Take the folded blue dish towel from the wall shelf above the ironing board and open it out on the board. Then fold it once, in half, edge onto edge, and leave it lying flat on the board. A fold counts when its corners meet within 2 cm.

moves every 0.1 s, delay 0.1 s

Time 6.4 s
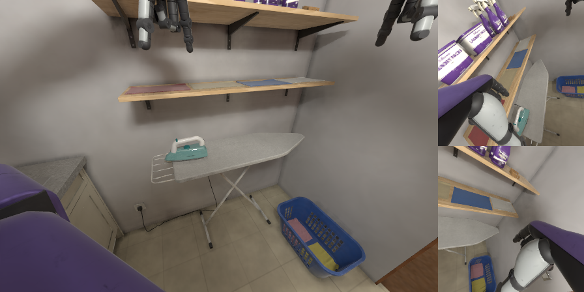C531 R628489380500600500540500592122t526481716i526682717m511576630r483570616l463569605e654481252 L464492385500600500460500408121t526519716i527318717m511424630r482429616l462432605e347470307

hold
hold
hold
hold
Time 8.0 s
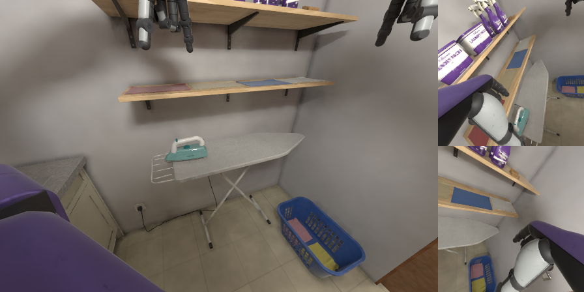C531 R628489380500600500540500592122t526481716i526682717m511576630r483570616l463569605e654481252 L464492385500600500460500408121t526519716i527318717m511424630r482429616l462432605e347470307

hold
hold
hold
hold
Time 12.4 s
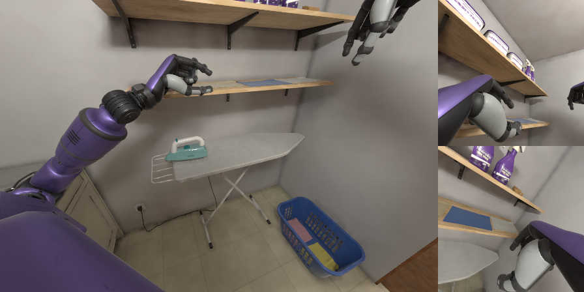C531 R629498417498597526525475594058t527524718i527639719m511576630r482570615l463569604e657495263 L489521418590524537508574433028t526456718i528380720m510424630r483430616l462432605e335608334

R502502505501499500500 L528499522492497499500i500500499m499500500
R501502506502498500500 L531498526491496499500i501500500m499500500
R500502506 L535498529489495499500m499500500
R502502506502499501500 L539498532488495500500m499500500
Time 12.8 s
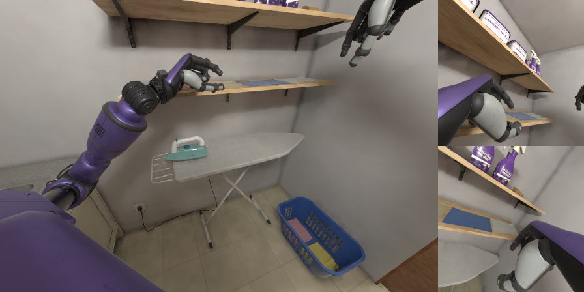C531 R630499421498596528523473593058t527524718i527639719m511576630r482570615l463569604e658497264 L502521428589528537512564424028t526456718i529380719m509424630r483430616l462432605e354611349

R501502507503499501500 L541497533488495500500m498500500
R502503508503498500500 L542497533488494499500i501500500e569490532
R502503508503498500500 L542498533488494499500e567487527
R501502508 L541498534488494499500i501499500m499500500e567485523
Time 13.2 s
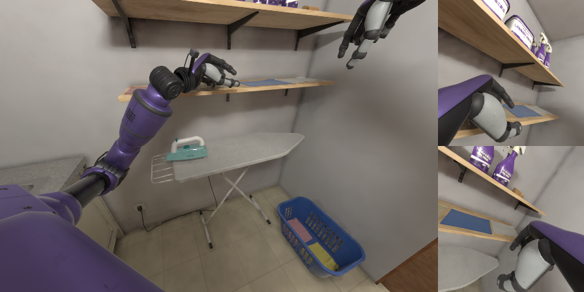C531 R631501425496595531521470593058t527524718i527639719m511576630r482570615l463569604e658499265 L520521443587534536517548414027t526456718i530380719m508424630r483430616l462432605e381607365

R501502507503499501500 L542497534488494500500i501499500m499500500e566482520
R501502507 L541498534488493500500e565479517
R503503507503499500500 L541498534488493499500m499500500e562477513
R502503508503498500500 L541499535488493499500m499500500e561475510
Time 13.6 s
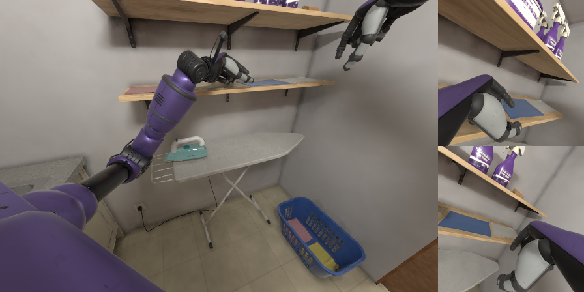C531 R632502429495594534520467592058t527524718i527639719m511576630r482570615l463569604e659501266 L538521458585541533522530407028t526456718i532380719m507424630r483430616l462432605e406597375

R501503508503498500500 L540498535488493500500e560472507
R501503509503499501500 L540499534488492500500m499500500e560468504
R502503511504498501500 L539498533490492501500i501500500
R502505514504497500500 L538500532491492504500m499500500
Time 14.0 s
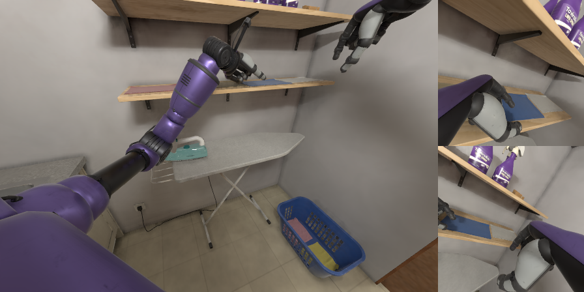C531 R632504434493592538518463591058t527524718i527639719m511576630r482570615l463569604e660504267 L556521473583548529528511404028t526456718i533380719m506424630r483430616l462432605e429583379

R502508518505497500500 L534501530492493507500m499500500
R502509520506497501500 L529502527494493508500m499500500
R502509520507497501500 L524502524496493509500
R501507518507497500500 L520501520497494509500m499500500
